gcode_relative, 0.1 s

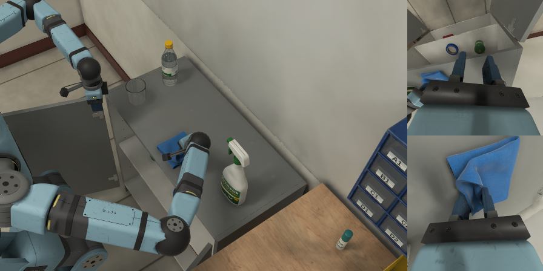R 634 -215 833, 1 46 -89, -2 89 45, 28. L 446 89 937, 0 0 -100, 42 91 0, 36. Camera 109 -990 2178, 37 48 -80, 82 -57 4

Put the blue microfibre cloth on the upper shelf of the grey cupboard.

T1 G91 G1 X-0.4 Y-2.7 Z8.4 A-1.4 B0.5 C-1.0 S27.7
